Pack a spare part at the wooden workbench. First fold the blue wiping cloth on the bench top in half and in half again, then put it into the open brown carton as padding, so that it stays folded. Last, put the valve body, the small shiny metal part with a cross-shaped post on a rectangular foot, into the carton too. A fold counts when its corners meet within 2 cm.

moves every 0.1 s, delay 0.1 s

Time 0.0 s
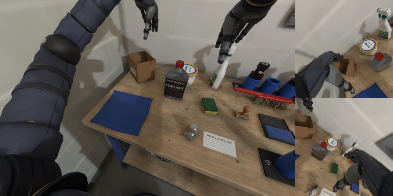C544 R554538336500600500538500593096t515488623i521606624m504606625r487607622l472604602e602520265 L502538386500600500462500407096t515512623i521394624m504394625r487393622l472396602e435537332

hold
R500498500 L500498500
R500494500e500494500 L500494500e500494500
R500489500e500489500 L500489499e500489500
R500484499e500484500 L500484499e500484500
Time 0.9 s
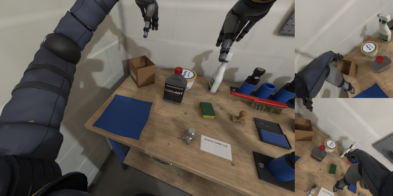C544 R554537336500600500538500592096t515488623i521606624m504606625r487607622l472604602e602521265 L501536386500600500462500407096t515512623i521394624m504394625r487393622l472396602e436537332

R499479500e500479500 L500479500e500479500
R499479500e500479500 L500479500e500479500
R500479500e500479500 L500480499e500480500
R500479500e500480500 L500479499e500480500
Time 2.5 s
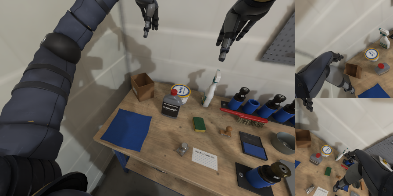C544 R554537336500600500538500592096t515488623i521606624m504606625r487607622l472604602e602520265 L502537386500600500462500407096t515512623i521394624m504394625r487393622l472396602e436537332

R500494500 L500495500
hold
L500499500
hold
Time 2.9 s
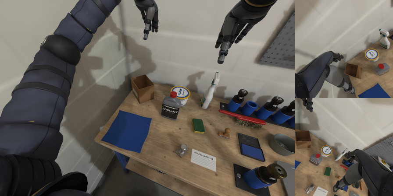C544 R554538336500600500538500592096t515488623i521606624m504606625r487607622l472604602e602520265 L502538386500600500462500407096t515512623i521394624m504394625r487393622l472396602e435537332

hold
hold
hold
R500500500 L500502500
L501506501
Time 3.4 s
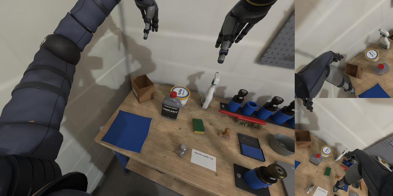C544 R554538336500600500538500592096t515488623i521606624m504606625r487607622l472604602e602520265 L502538386500600500462500407096t515512623i521394624m504394625r487393622l472396602e435537332

L501509502499501499500
L502513502498502498500
L502517502498502498500e499514503
L502521502498502498500e499519503
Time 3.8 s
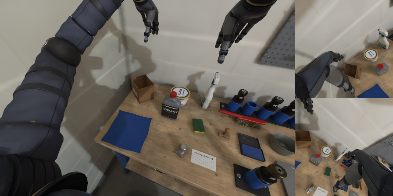C544 R554538336500600500538500593096t515488623i521606624m504606625r487607622l472604602e602520265 L502543387502600498460499408096t515512623i521394624m504394625r487393622l472396602e434542333

L502524503498502498500e497521502
L502527503497502498500e498522502
L502530502497503497500e496526501
Re500501500 L502534501497503496500e495529500
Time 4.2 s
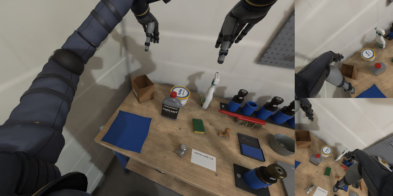C544 R554538336500600500538500593096t515488623i521606624m504606625r487607622l472604602e602520265 L503554388505600494457497410096t515512623i521394624m504394625r487393622l472396602e433552334

L500536501497502496500e495531499
L499537500497502496500e492530497
L498540499497502496500e491533495
L496542498497501496500e491535493
